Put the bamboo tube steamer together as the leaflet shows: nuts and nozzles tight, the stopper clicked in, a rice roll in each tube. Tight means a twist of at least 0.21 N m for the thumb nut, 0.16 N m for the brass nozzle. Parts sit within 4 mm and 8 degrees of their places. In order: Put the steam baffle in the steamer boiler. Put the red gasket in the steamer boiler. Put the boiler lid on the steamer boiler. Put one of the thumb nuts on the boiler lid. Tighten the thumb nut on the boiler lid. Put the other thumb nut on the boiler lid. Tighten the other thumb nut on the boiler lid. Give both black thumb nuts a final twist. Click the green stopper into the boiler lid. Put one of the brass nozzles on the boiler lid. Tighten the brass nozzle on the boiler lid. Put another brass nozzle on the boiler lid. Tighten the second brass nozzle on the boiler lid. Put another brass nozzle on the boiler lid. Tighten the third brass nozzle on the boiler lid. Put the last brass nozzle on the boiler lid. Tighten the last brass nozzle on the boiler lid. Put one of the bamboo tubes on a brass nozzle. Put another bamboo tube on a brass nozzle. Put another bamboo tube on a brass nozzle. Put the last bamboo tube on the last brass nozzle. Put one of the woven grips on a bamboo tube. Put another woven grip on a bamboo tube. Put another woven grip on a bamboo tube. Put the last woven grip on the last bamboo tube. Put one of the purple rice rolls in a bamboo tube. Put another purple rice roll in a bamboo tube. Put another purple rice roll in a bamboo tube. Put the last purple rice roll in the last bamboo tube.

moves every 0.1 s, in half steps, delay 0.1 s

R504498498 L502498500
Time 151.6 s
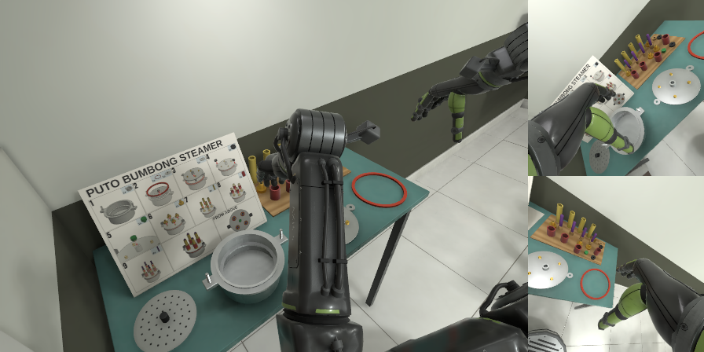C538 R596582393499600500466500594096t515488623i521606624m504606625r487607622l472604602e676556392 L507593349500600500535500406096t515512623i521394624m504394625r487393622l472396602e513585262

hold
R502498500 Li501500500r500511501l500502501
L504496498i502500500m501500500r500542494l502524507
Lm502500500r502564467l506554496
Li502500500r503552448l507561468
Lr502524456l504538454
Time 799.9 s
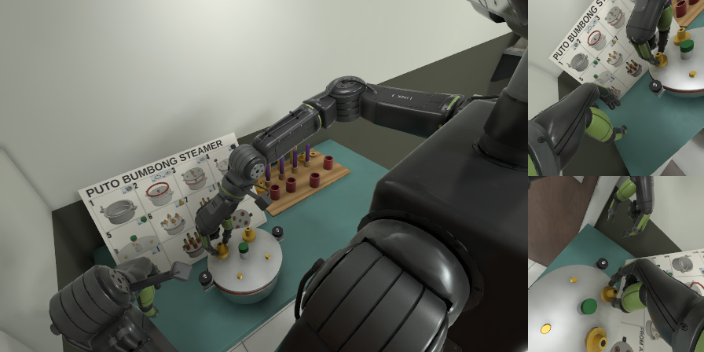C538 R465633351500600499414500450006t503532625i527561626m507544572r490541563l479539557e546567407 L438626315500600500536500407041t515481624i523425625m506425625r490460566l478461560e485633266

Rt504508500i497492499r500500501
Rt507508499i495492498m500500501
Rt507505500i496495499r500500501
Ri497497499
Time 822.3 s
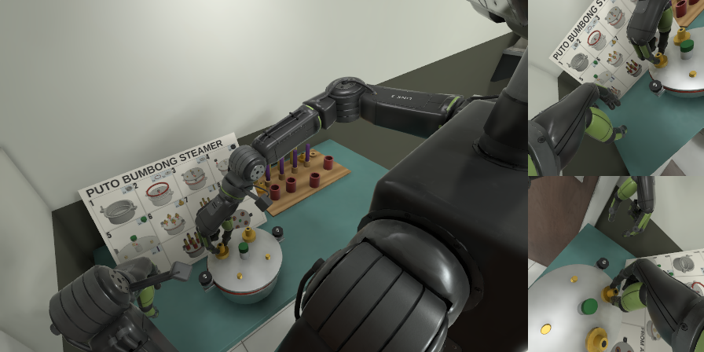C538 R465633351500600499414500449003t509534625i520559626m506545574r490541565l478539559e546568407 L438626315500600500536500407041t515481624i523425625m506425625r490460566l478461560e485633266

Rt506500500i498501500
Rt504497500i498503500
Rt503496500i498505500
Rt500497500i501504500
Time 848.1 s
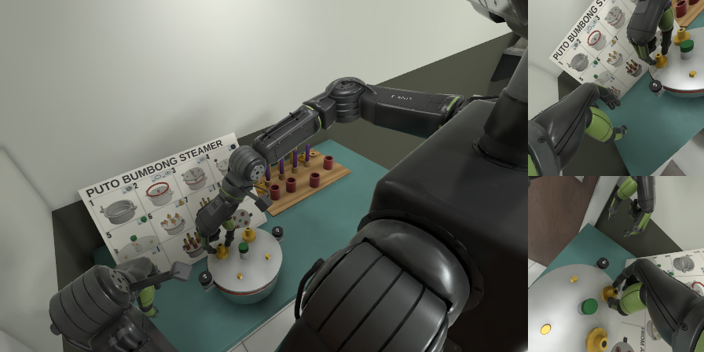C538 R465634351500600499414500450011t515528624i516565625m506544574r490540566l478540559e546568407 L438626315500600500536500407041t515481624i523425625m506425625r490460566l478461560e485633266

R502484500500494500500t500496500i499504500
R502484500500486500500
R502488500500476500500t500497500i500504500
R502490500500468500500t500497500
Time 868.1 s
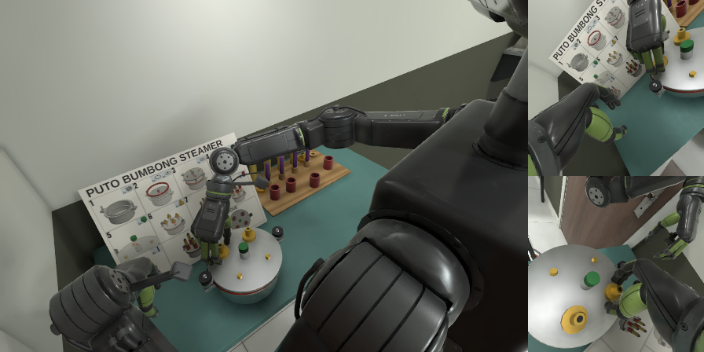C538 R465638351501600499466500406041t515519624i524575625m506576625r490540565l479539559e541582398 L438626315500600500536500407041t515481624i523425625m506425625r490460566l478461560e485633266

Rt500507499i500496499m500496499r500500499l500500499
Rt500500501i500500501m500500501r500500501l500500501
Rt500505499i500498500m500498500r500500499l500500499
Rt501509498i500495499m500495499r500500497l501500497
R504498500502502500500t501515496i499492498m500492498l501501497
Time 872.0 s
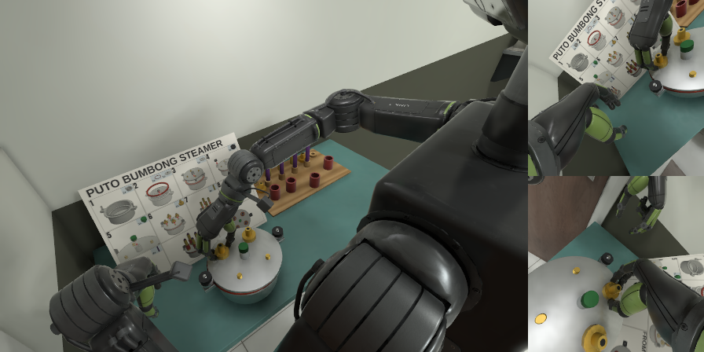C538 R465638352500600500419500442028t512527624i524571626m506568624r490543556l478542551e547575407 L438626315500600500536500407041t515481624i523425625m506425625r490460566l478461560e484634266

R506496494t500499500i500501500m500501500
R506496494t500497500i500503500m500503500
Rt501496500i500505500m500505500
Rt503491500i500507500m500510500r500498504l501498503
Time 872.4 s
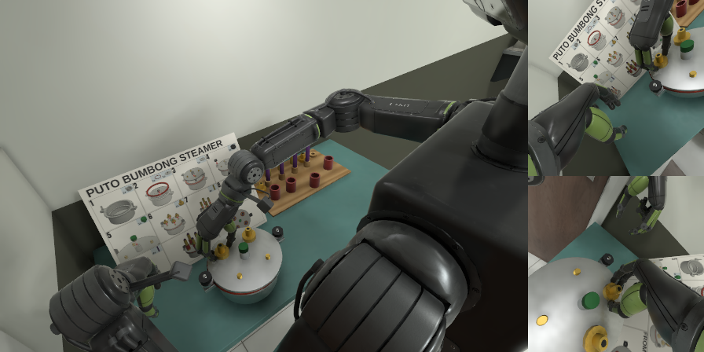C538 R465638351500600499418500442033t511523624i524573626m506570624r490543556l478542551e547575407 L438626315500600500536500407041t515481624i523425625m506425625r490460566l478461560e484634266

Rt504491500i500505500m501508501r500499503l500499503
Rt503494500i500502500m501504501r500498507l500499504
Rt501498500r500499504l500499502
R502496500t500501500r500500504l501497504
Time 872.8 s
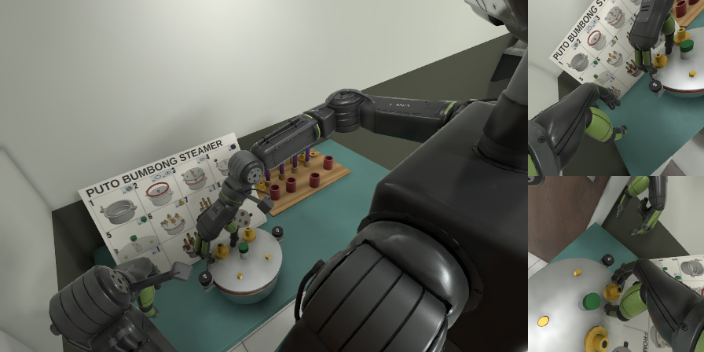C538 R465638351500600500418500442048t515515624i524578626m506578625r490541561l478541555e547575407 L438626315500600500536500407041t515481624i523425625m506425625r490460566l478461560e484634266

R504488500r500500502l501498503
R504478500r500500502l501499504
R504470504r500500502l500500502
R506464506500502500500t500495500i500505500m500505500r500500502
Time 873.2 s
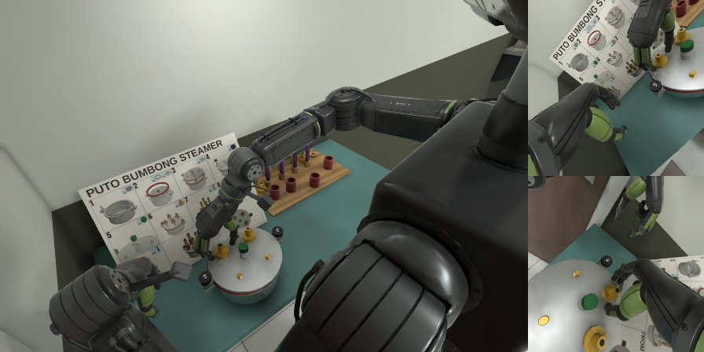C538 R465635351500600500418500442047t515516624i524578626m507578625r490541564l479538559e547574407 L438626315500600500536500407041t515481624i523425625m506425625r490460566l478461560e484633266

R509462514500510500500r500499501
R513464517500518500500t500491500i500508500m500509500l500501500
R513468519500520500500
R513472517498516500500t500494500i500506500m500506500
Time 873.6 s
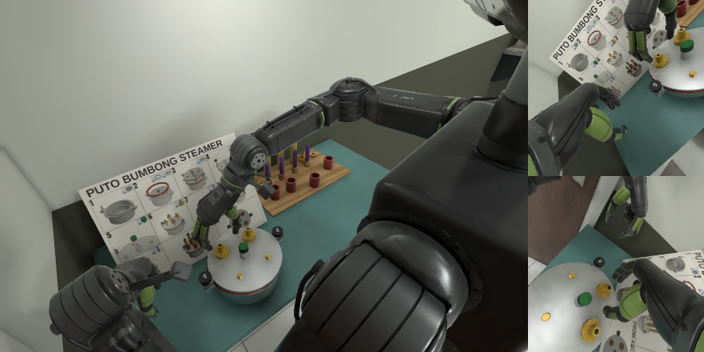C538 R467627354500600500414500450061t515509624i524585626m507585625r490540566l478539559e549569410 L438626315500600500536500407041t515481624i523425625m506425625r490460566l478461560e484633266

R511478514498512500500
R508486508500508500500e506484506
R506492504
hold
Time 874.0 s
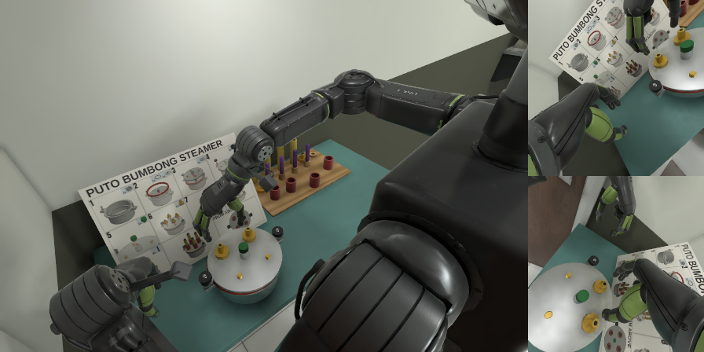C538 R468624357500600499410499457069t515505624i524589626m507589625r490540566l478539559e551565412 L438625315500600500536500407041t515481624i523425625m506425625r490460566l478461560e484633266

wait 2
Rt500498500i499502500m499497499
Rt500494501i496507500m498480493
Rt500488500i494512499m498463476
Rt501486499i494511499m500461462
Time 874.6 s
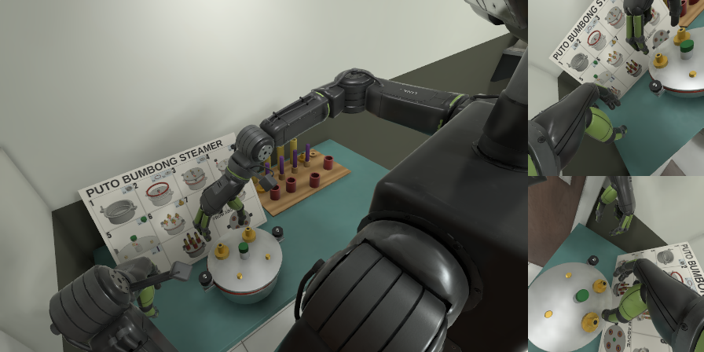C538 R469624357500600499410500457070t515503624i523592626m506583624r490540566l478539559e551565412 L438626315500600500536500407041t515481624i523425625m506425625r490460566l478461560e484633266

Rt501489498i495510498m502476458
Rm502491473
Ri498502499m500499489
Rt500499500m500499497
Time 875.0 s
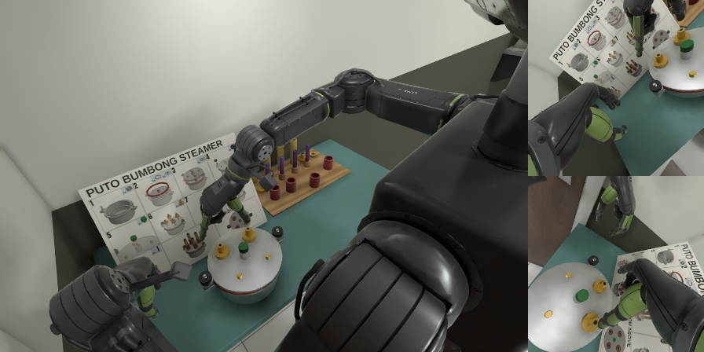C538 R469624357500600499410500457072t515488623i516606624m506544578r490540566l478539559e551565412 L438626315500600500536500407041t515481624i523425625m506425625r490460566l478461560e484633266

R504498500t500502501i500498501
R513496511500504500500i500498501
R525494525498510500500t500503501i500495502m500500499
R542494540498516500500t500504501
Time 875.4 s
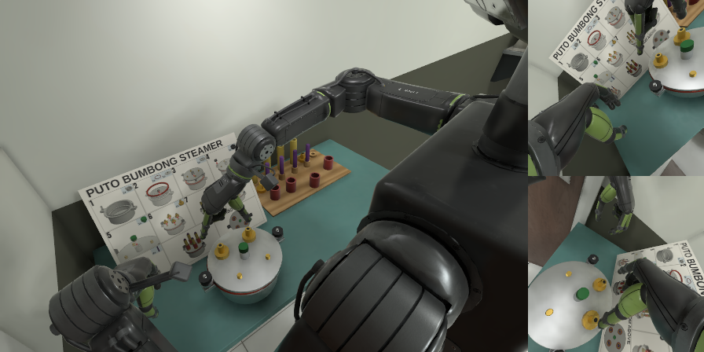C538 R470624358500600499409500459069t515489624i515604624m506543575r490540566l478539559e552565413 L438626315500600500536500407041t515481624i523425625m506425625r490460566l478461560e484633266

R555492553498520500500i500499500
R563490563498522500500t500508502i500496501m500500499r500500499l501500499e570486543
R567488569496524500500t500508500i500493500m501500500r500500501l501500500
R570488573496526498500t500502501i500497501m501500500r500500501
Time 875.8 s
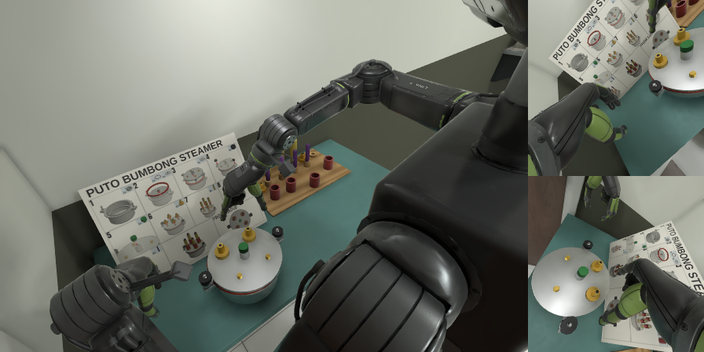C538 R481622370499600497404499473061t515495625i515599626m506544574r490540565l479539559e564563421 L438626315500600500536500407041t515481624i523425625m506425625r490460566l478461560e484634266

R568488575496526498500t500503500i500495501m500500498r500500499l500500499
R568492575496526498500t500504499i500494499m499500500r501500500l500500501
R570496577496526498500t500508499i500492499e591494522
R572496577496526498500t500507499i500494499r500500501l500500501
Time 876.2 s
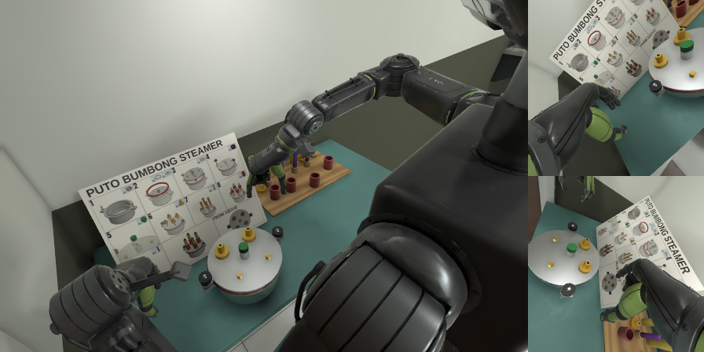C538 R496621386499600494400499493050t516502625i515590626m506544573r490540565l479539559e584562428 L438625315500600500536500407041t515481624i523425625m506425625r490460566l478461560e484634266

R570492577498526498500t499510500i499490500m500500501
R562494581498524498500t500511500i500489500
R550494588496522500500t500503500i500497500m501500500r500500499
R542496592494520500500i500498500r500501500e566498495
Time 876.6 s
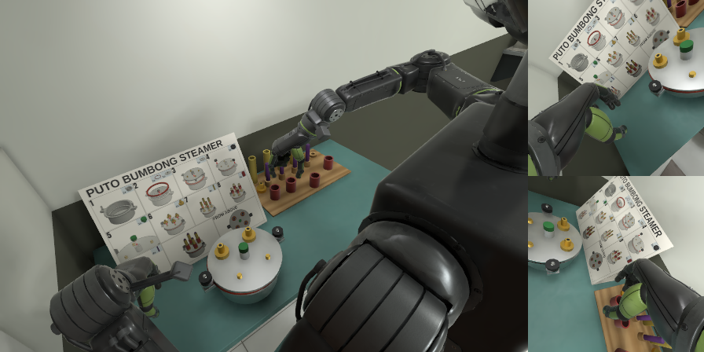C538 R509620404498600492401499511033t515513625i515579626m506543574r490540566l479539560e604562431 L438625315500600500536500407041t515481624i523425625m506425625r490460566l478461560e484634266

R540496594496520502500t500502500i500495500r500501500 Le502498500
R540498594496520502500t500508500i500495500r500500501
R540498590496518500500t500507500i500494500m499500500
R540500592496518500500t500502499i500496499r500499500
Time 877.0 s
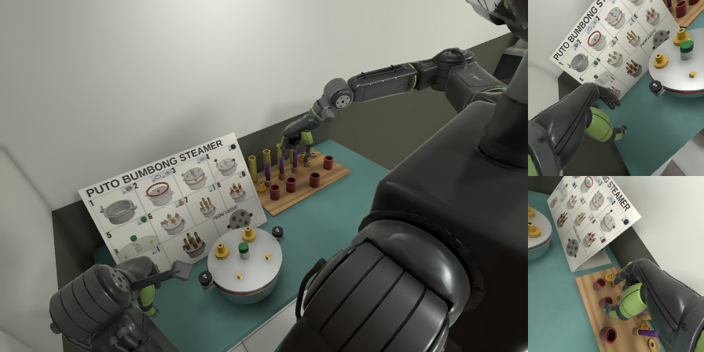C538 R518619424495599488403499526028t515516625i515575626m507543574r490540566l479539560e618561429 L438625315500600500536500407041t515481624i523425625m506425625r490460566l478461560e484633266

R536494594496520502500t500505499i501491498m500500498r500500498l500500498
R538494594496520502500t500504500i500496500m500500501r500500499l500499500
R540494594496520500500i500497500m500500501
R538496592496520500500t499503501i499499501r500500501l500500501
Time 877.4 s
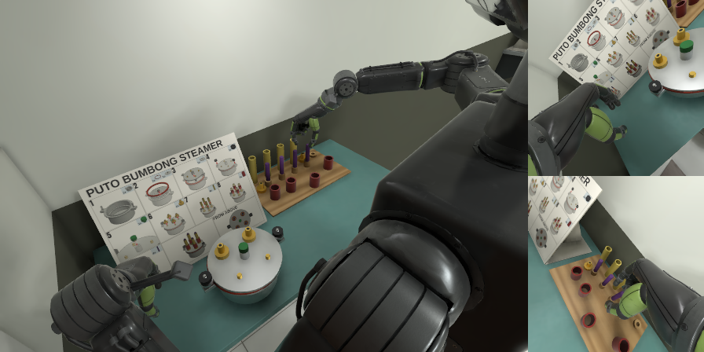C538 R526619445493599485408499540020t516521624i516569625m506543574r490540565l479539559e625563427 L438625315500600500536500407041t515481624i523425625m506425625r490460566l478461560e484634266

R538500592496518500500t499504500e506502498
R526504577498514502500t500504499i500497499m500500499
R511506562500510502500t500502500i500499500m500501500
R500514550500508500500t500501500
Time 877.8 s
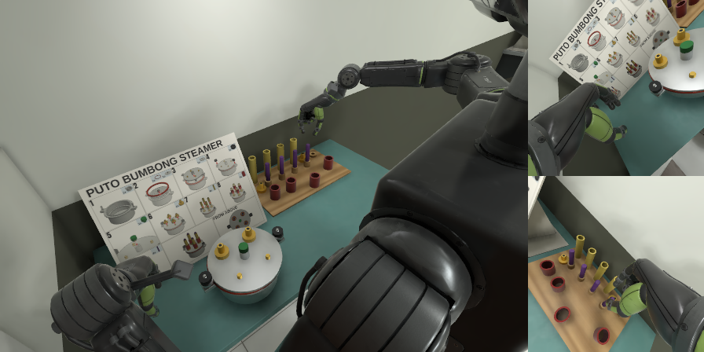C538 R532619463490598484414499550015t515525624i515567625m506543574r490540566l479539560e627564427 L438625315500600500536500407041t515481624i523425625m506425625r490460566l478461560e485633266

R496516548500506500500m500500501
R496520542500506500500
R498524538500506502500
R499528528500504502500
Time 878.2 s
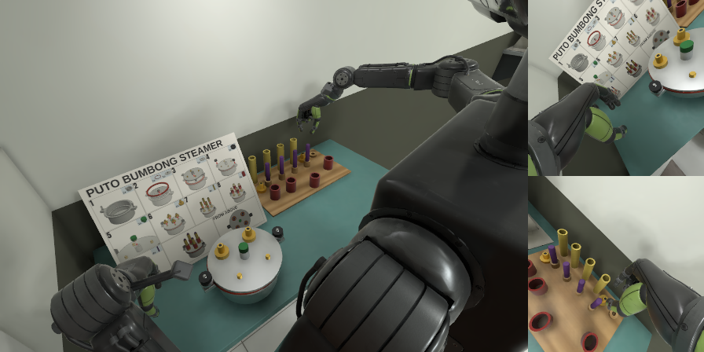C538 R531624473489598483416500554015t515526624i515568626m506543575r490540566l479539560e621566428 L438625315500600500536500407041t515481624i523425625m506425625r490460566l478461560e485633266

R501532514
R498534504
R498532500e488508503
R498534498
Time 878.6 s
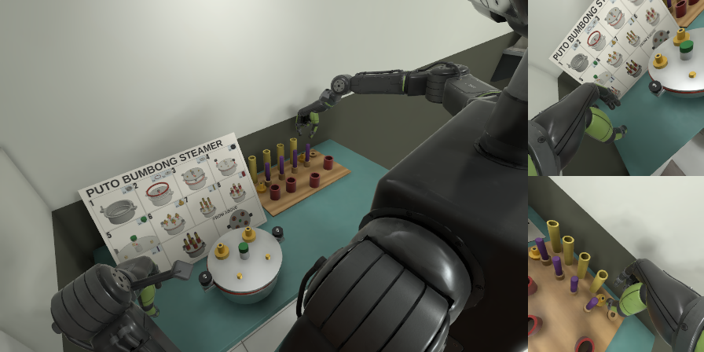C538 R531631477488598483417500555015t515526624i515568626m506543575r490540566l479539560e618570429 L438625315500600500536500407041t515481624i523425625m506425625r490460566l478461560e485633266

R498532498
R500532498
R502528500
R502522498
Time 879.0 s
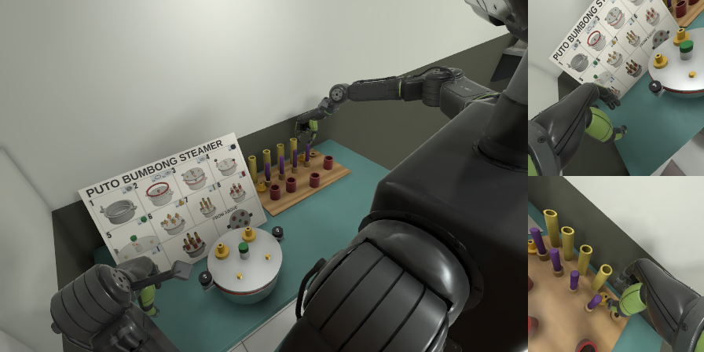C538 R531639477488598483417500555015t515526624i515568626m506543575r490540566l479539560e616572429 L438625315500600500536500407041t515481624i523425625m506425625r490460566l478461560e484634266

R500514498
hold
R502500498
hold
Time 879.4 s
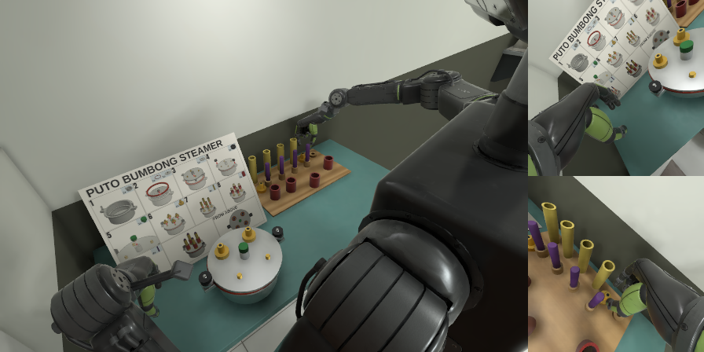C538 R531642477488598483417499555015t515526624i515568626m506543575r490540566l479539560e616574429 L438625315500600500536500407041t515481624i523425625m506425625r490460566l478461560e484634266

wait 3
R500498498
hold
R500498496
hold
hold
R500500498
R498506498
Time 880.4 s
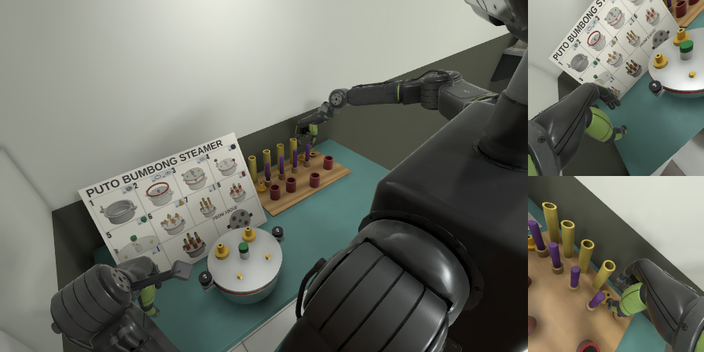C538 R531642476488598483417499555015t515526624i515568626m506543575r490540566l479539560e616574429 L438625315500600500536500407041t515481624i523425625m506425625r490460566l478461560e484634266

R498512498
R498514500
R498518500
R498520498
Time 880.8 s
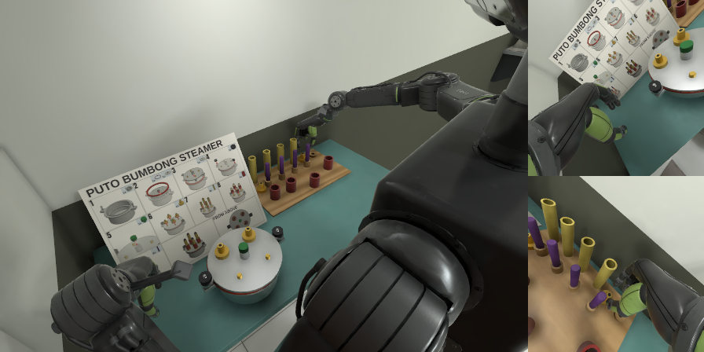C538 R530645477488598483417500555015t515526624i515568626m506543575r490540566l479539560e614576429 L438625315500600500536500407041t515481624i523425625m506425625r490460566l478461560e484634266

R500520498
R500520498
R500520498
R500518498
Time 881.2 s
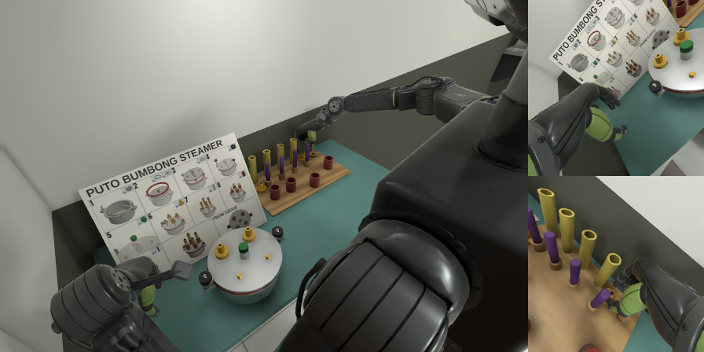C538 R530650477488598483417500555015t515526624i515568626m506543575r490540566l479539560e613578429 L438625315500600500536500407041t515481624i523425625m506425625r490460566l478461560e484634266

R502514498
R502508498
R500502500
hold
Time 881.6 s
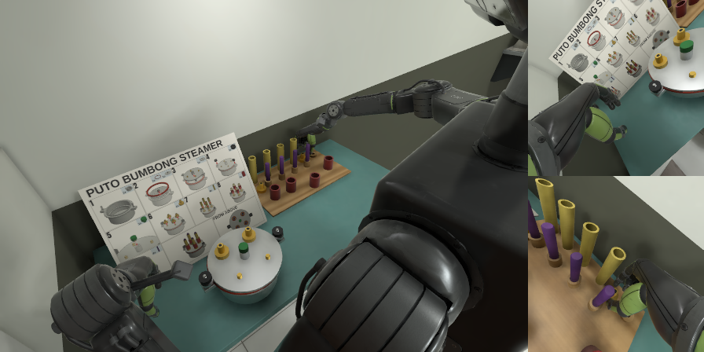C538 R530653477488598483417500555015t515526624i515568626m506543575r490540566l479539560e612580429 L438625315500600500536500407041t515481624i523425625m506425625r490460566l478461560e484634266

R502498498
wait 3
R502498500t500503499i500496499m500500499
Rt501508498i501492498m500500497r500500498l500500498
R502498500t500502500i500498500m500500499r499500500l501500500
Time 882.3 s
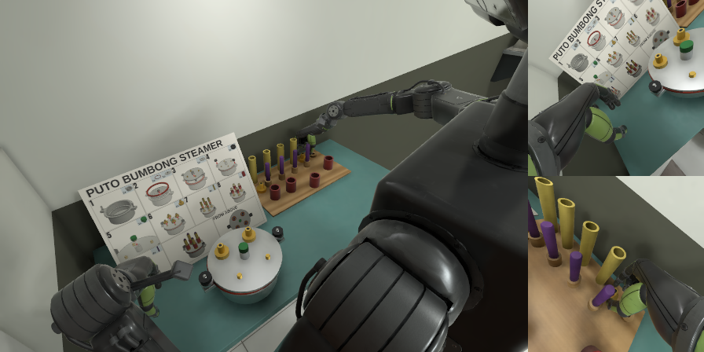C538 R530653477488598483417499555014t515526624i515567625m506543574r490540566l479539560e612581428 L438625315500600500536500407041t515481624i523425625m506425625r490460566l478461560e484634266

Rt500504499i500496499m500500499r500500499l500500499
Rt500507498i501493498m500500497r500500497l500500497
Rt500498501i500502501m500500502r500500501l500500501
Ri499505501m500500502
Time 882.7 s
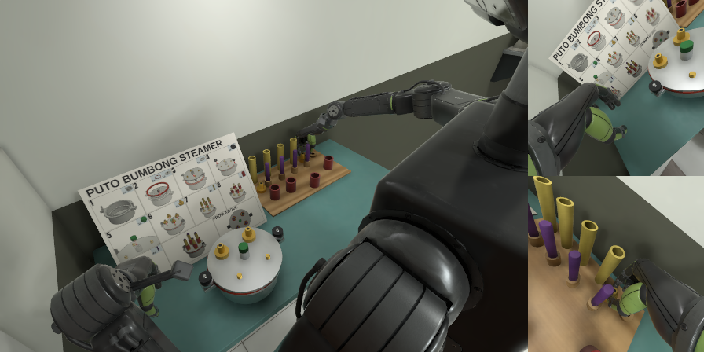C538 R530653477488598483417500555006t515532623i516562624m506543572r490540564l479539558e612581428 L438625315500600500536500407041t515481624i523425625m506425625r490460566l478461560e484634266

Rt500498501i500502501r500500502l500500502
Rt500506499i500493499m500500499r500501499l500500499
Rt500503500i500498500m500500501r500501500l501500500
Rt500504500i500496500r500500501
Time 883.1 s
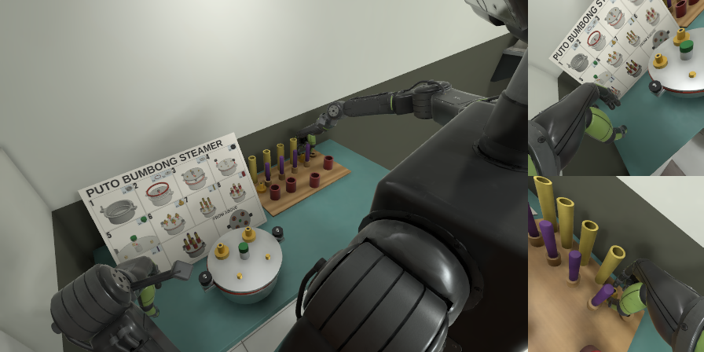C538 R530653477488598483417500555008t515530624i516563625m506543573r490540566l478539559e612581428 L438625315500600500536500407041t515481624i523425625m506425625r490460566l478461560e484634266

Rt500501500i500499500r500500501l500500501
Rt501505498i501494498m500500498r500500499l500500499
Rt501509497i502491497m500500497r500500497l500500497
Rt501509497i502490497m500500497
Rt500509497i501491497m500500497r500500497l501501497
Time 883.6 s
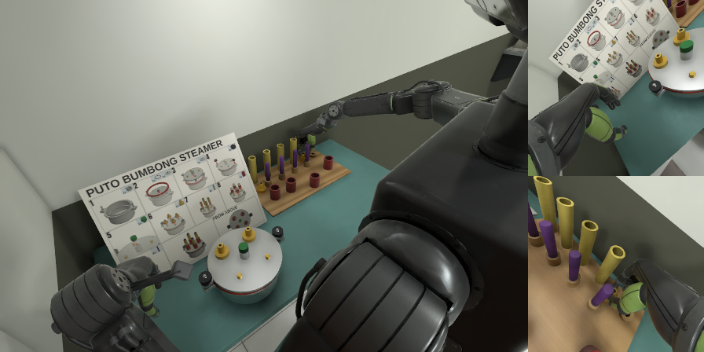C538 R530654477488598483417500555004t515533624i516561625m506543573r490540565l479539558e612581428 L438625315500600500536500407041t515481624i523425625m506425625r490460566l478461560e484634266

Rm500500497r500500497l501501497
Rm500500497
Rt501509498m500500497r500500497l500500498
hold
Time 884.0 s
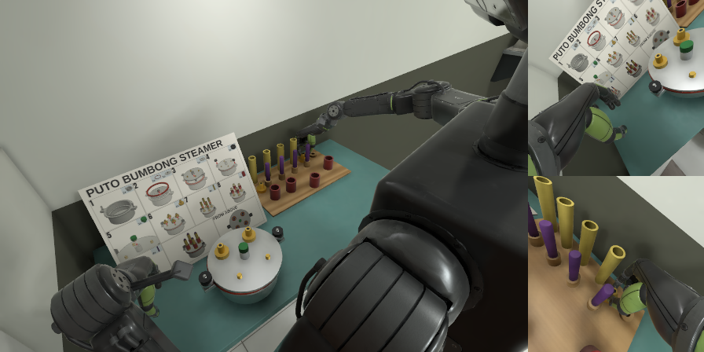C538 R530654477488598483417499555004t515533623i516560625m507543569r490540561l479540555e612581428 L438625315500600500536500407041t515481624i523425625m506425625r490460566l478461560e484634266

Rm500500497r500501497l500500498
R502496498
R502494498m500500497r500501498l500501498
R500490498
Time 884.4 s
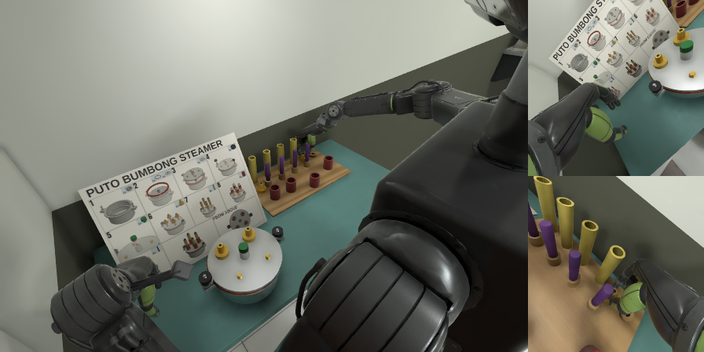C538 R530653477488598483417500555004t515533624i516560625m507544566r490541558l479540552e612581428 L438625315500600500536500407041t515481624i523425625m506425625r490460566l478461560e484634266

R500486498
R502482498t502510497m500501498r500501499l500501499
R502480498
R500476498e500482502
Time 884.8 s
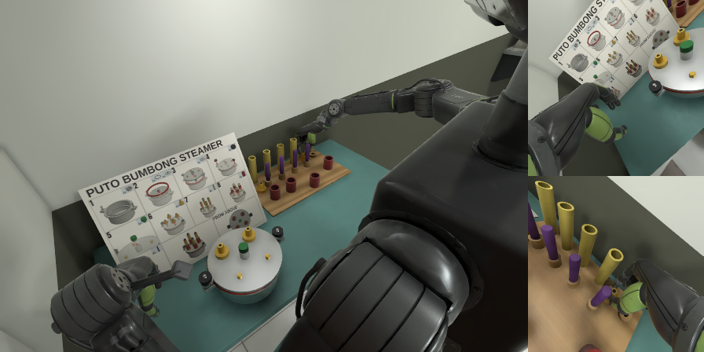C538 R530651477488598483417499556004t515533624i516560625m507544563r490542557l478541551e613580429 L438625315500600500536500407041t515481624i523425625m506425625r490460566l478461560e484634266

R500474498
R500472498
R502476498
R502476498
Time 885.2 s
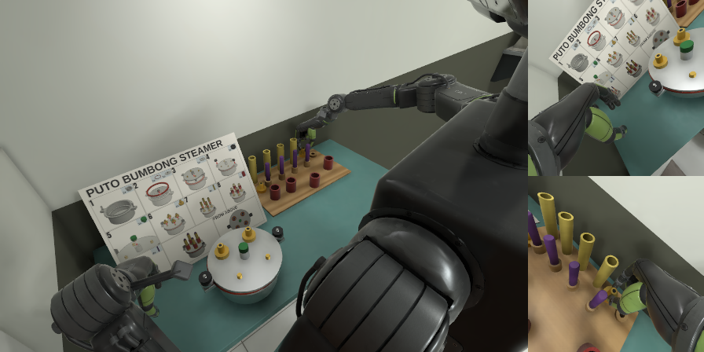C538 R530646477488598483417499556004t515533624i516560625m507545562r490542556l478542551e613576429 L438625315500600500536500407041t515481624i523425625m506425625r490460566l478461560e485633266

R500478498
R500486500
hold
hold
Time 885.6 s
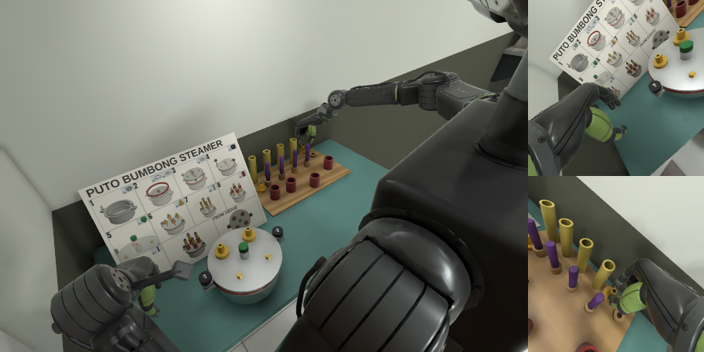C538 R530643477488598483417499555004t515533624i516560625m507545562r490542556l478542551e614575429 L438625315500600500536500407041t515481624i523425625m506425625r490460566l478461560e485633266

hold
R502490496
R502482496
R502474498
